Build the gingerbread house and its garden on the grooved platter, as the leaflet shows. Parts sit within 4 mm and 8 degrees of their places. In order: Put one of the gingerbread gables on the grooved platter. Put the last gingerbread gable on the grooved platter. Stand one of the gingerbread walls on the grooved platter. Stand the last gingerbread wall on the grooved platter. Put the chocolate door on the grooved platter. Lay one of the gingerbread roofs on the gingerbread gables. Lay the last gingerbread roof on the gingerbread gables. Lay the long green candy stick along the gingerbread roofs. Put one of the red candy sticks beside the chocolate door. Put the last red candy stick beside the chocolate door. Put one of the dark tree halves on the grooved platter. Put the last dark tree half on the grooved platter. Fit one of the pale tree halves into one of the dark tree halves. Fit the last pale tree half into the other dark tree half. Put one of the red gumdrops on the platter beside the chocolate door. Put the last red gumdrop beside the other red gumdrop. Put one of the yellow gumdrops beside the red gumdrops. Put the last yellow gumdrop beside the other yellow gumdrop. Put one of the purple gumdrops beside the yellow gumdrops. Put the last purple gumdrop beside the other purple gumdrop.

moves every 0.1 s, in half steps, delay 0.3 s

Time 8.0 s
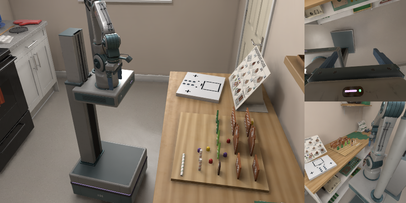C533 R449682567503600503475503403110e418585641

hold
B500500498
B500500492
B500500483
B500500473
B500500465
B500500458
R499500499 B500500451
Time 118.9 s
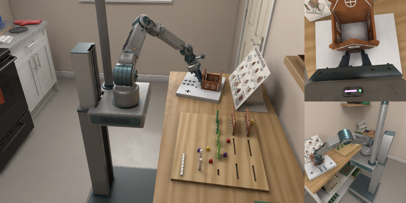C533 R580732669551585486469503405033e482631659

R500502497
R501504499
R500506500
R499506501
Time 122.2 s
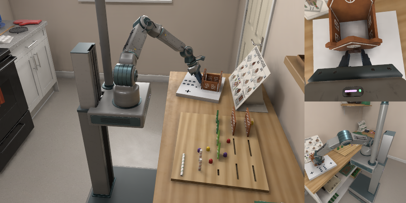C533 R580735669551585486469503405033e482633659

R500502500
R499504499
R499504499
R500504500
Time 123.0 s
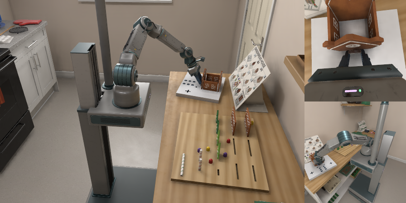C533 R580737669551585486469503405033e483634660

R500504500
R500506500
R500504500
R500500500
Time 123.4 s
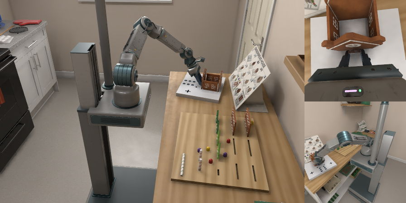C533 R580738669551585486469503405033e483635660

hold
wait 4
R500500500500500500514
R500500500500500500513
hold
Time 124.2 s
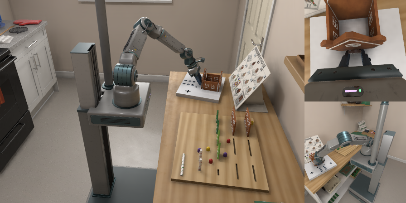C533 R580738669551585486469503405033e483635660

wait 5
R496492501
R490484501
R484472504
R477464505
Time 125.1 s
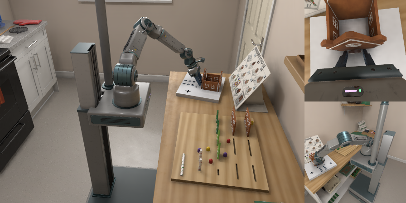C533 R580738669551585486469503405046e483635660

R470450507
R463440505500502503500
R463436485503510506500
R466438460506516509500
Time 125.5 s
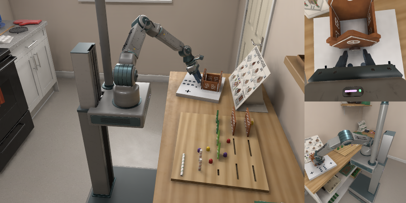C533 R577733670551585486469504405046e479631659

R470446432507524513500
R473450415508528514500
R474452408508530517500
R475450409510530518500
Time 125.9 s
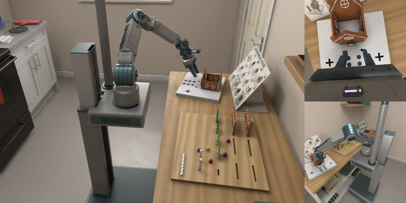C533 R570721667547587485463504407046e473621655

R481456409510530516500
R488464411510530513500e515460458
R504472412508530511500
R519478414510530510500
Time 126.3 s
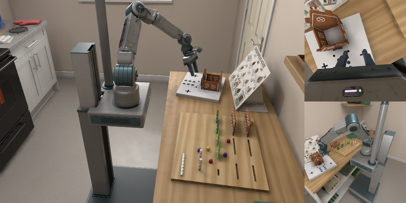C533 R564710649534593483445505417046e474607644

R538488413508530509500
R549494413508530506500
R557502416508530506500
R562504414508530503500
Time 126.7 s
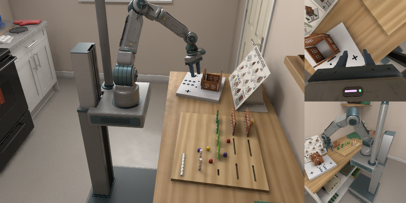C533 R565704631522596484428505431046e480600635

R565506414508530503500
R565504417508530503500
R565502417508530503500
R566500419508530503500e577532467
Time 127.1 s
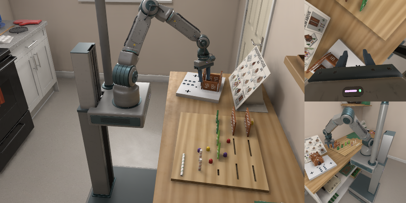C533 R576704613515598486414505448046e494601630

R567500417508528503500
R570502417508528503500
R567502417510530502500
R563504419510530502500
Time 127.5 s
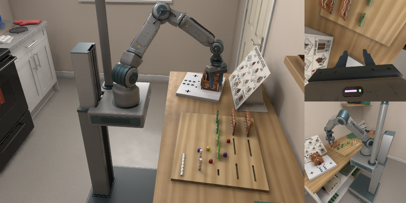C533 R590704597510599489405506469046e511606624

R562508420508528503500
R562514417507526501500
R563522419504524501500e567558440
R562526423503520500500
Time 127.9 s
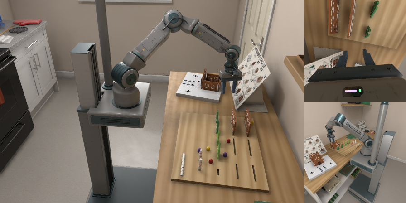C533 R604705580505600494401505490046e527614613

R554532436503516500500
R544532445501512499500
R533524457501508499500
R526514469499506499500
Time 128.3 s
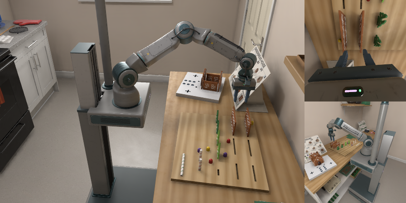C533 R617709563503600497400503507046e541626601

R517508480499504499500
R510504487
R503502494501502499500
R500500497
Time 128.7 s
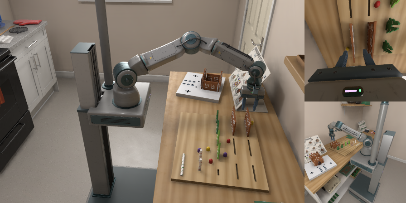C533 R625714554502600497401503514046e548634591

hold
hold
R500504500500500500496
R499508499
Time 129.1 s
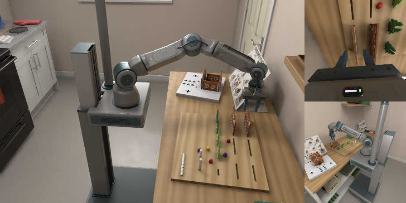C533 R626715552503600498401503516046e549636589

R500516500500500500496
R499522501
R500530500497498500496
R500534500
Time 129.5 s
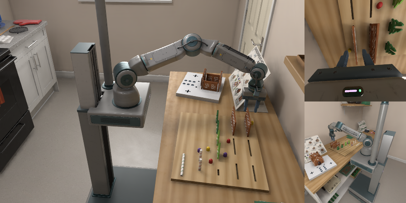C533 R626716553503600498401503516042e549636589

R500534500500500500496
R500532500e507520504
R499528499500500500496
R499524501
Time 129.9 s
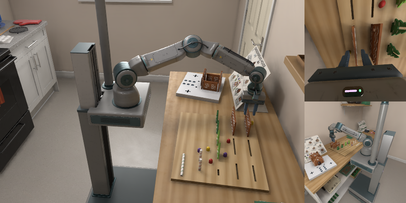C533 R626721553503600496401503515034e550639590

R497516500
R497510500
hold
hold
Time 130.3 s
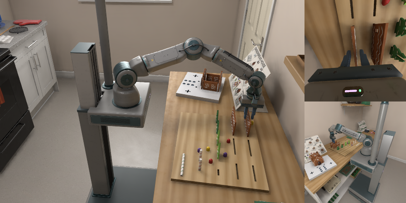C533 R626727553503600497401503515026e551642591

R500500500
hold
R500500500500500500492
R503500500
hold
R503500500
hold
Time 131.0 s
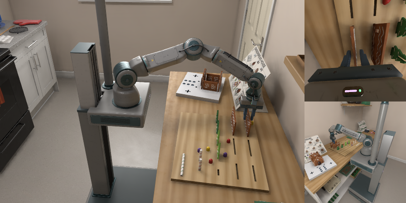C533 R626729553503600497401503515026e551642591

R500500500500500500492
hold
R500500500500500500496
hold
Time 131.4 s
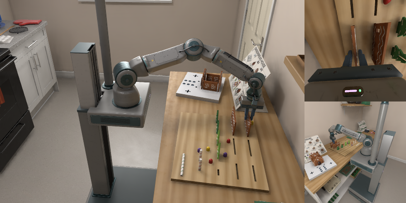C533 R626729553503600497401503515018e551643590

R500500500500500500497
hold
hold
R500494497
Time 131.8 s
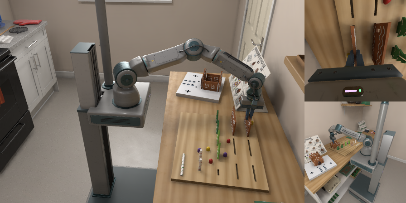C533 R626729553503600497401503515007e551643590

R500488497
R500478497
R501472499
R501460499
R501448499
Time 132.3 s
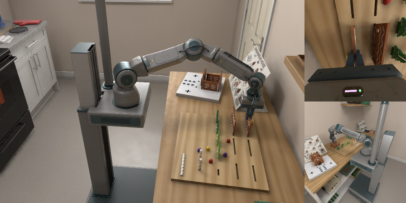C533 R626728552503600497401503515006e551642590

R500436500
R499430501
R500420503
R499418504501498499500
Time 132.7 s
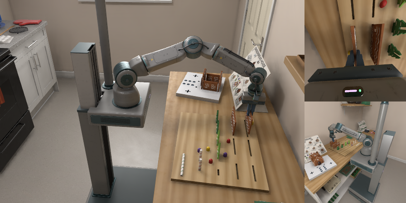C533 R626720552503600497401503515006e550639590

R491428514501490496500e480464511
R484446527501482496500
R477468542501474493500
R474482548503468492500
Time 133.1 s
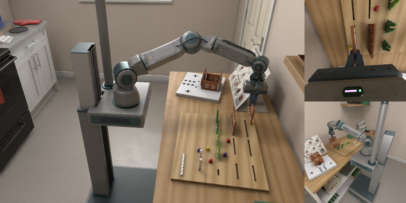C533 R626704553503600497401504514006e547631589

R470488552503466492500
R471488553502466490500
R470488552503466489500
R467490552504466490500
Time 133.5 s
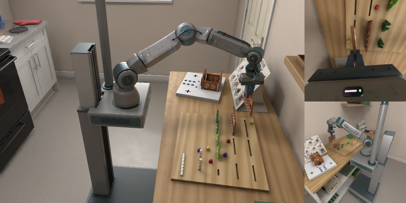C533 R622696560509600499400509497006e540622595

R467488549503466492500
R468488548503466492500
R470486549504466490500
R470486549504466490500
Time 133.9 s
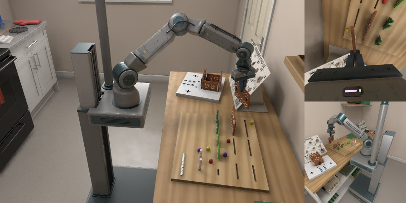C533 R616694571516599505405517473006e531611601

R470484555504466490500e457462508
R470484560506468489500
R471486570509470489500
R472490577510472490500
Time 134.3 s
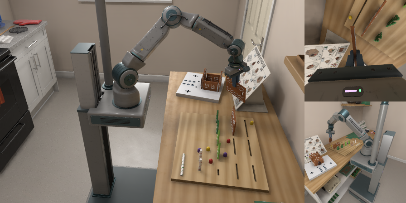C533 R609692581521597512416524452006e522603602

R475488589511472489500
R478486595516474487500
R478486597519474487500
R478486597517476489500e475486500
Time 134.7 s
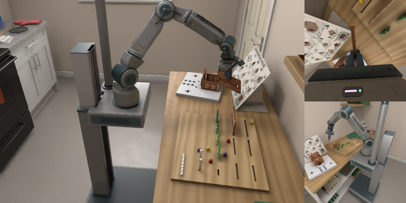C533 R603689595525594522431533436006e513596602

R478486597517476489500
R478488597519476487500
R478488595519476487500
R476490593517476489500
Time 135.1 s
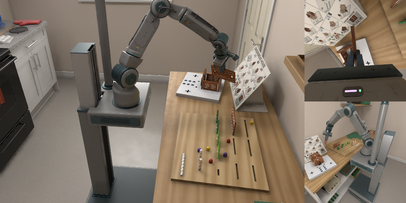C533 R598686615527589537447546429006e507591601

R479494596517478489500e497500511
R486498595516480490500
R499510591513486493500
R515522586511492494500
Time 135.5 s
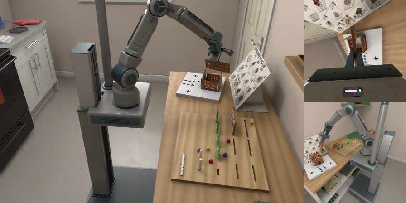C533 R594684635527581553464559428006e504590601

R523534584510496496500
R530538582507498496500
R532540578506500497500
R529540575506500497500
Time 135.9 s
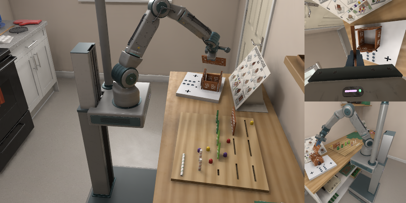C533 R593686655525574563475567430006e507593605

R526538567506500497500e529546538
R522538557506500497500
R511538531
R500538503
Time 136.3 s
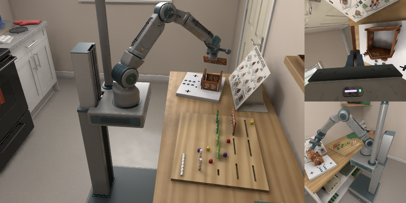C533 R599694672525571566477571433006e515602613

R493534479
R490534473
R492528474
R493520479
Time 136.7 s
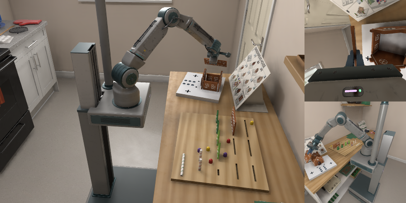C533 R601702679526569568478573435006e519608617

R493512484
R496508490
R499504496
hold
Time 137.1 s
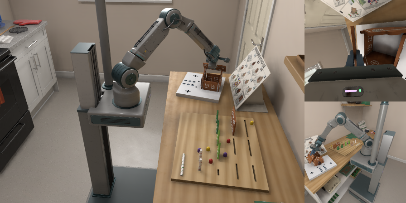C533 R600708674526569568478573435006e521609615

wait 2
R499500499
R500504497501500499500
R500506497
R499506496
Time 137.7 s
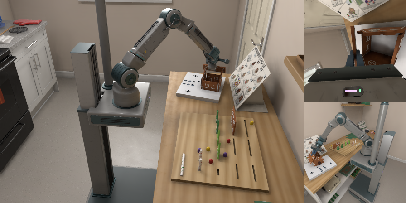C533 R599709673526569568478573435006e521609615

R497504497
R499502496
hold
R499502496
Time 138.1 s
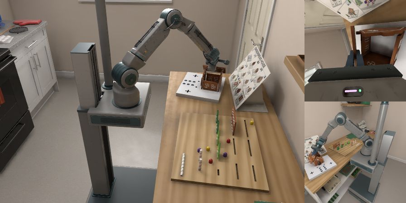C533 R599710672527568568478573435006e522609614

hold
R496502496
hold
R499502496
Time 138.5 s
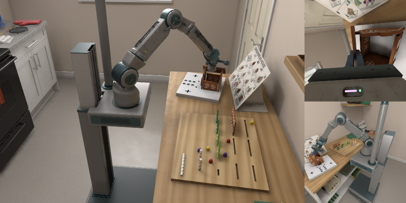C533 R599711672527568568478573435006e522609614

hold
R499502496
R499502496
R499502496
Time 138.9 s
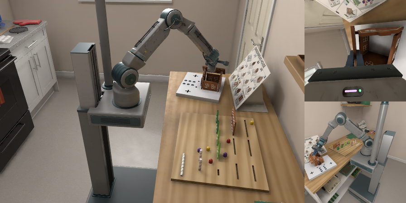C533 R598712671527568568478573435006e522609614

R499502496
R499502496
R499502496
R499502496
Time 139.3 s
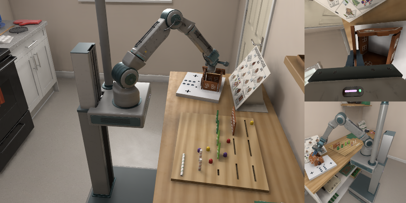C533 R598712671527568568478573435006e523609614

R499502496
R499502496
R499502499
R499502499
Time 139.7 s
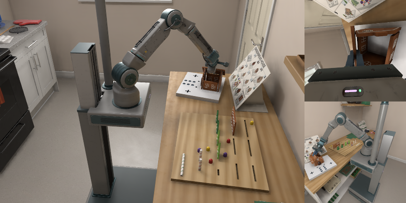C533 R598713670527568568478573435006e523609613

R499502496
R499502493
R500500500
R500500500
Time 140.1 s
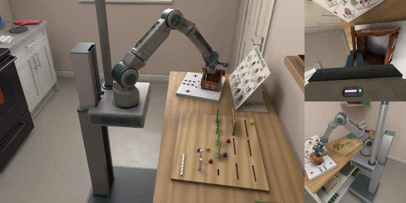C533 R598713670527568568478573436006e523609613

hold
hold
hold
hold
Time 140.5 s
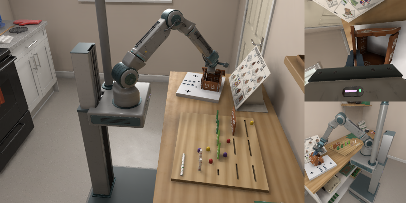C533 R598713670527568568478573436006e523609613

R501500499500500500518
hold
hold
hold
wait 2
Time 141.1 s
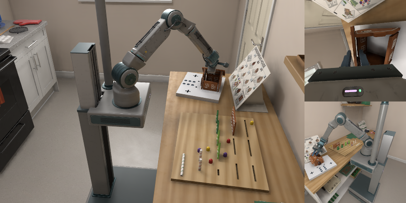C533 R598713669527568568478573436024e523609613

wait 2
R496496496
R493490490
R493480482
R493472476
R489466466
R485464456500500503500
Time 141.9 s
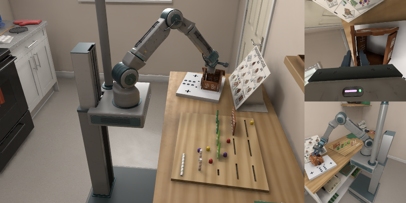C533 R597712668527568568478573436024e523608613

R488464442504504507500
R491468428506506511500
R492476409508510517500
R495480398511512520500
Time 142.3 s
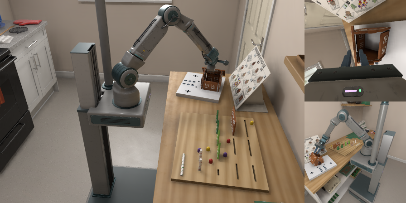C533 R595705661526568568477573436024e519603608

R495484395511514523500e505490459
R498486398511514523500
R498486398511514523500
R500486394511514523500
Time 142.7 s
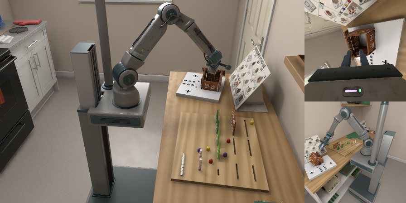C533 R594700642524566571463574443024e518598599

R498486392511514523500
R498486395511514523500e517506461
R501488398511514523500
R504490398511514523500
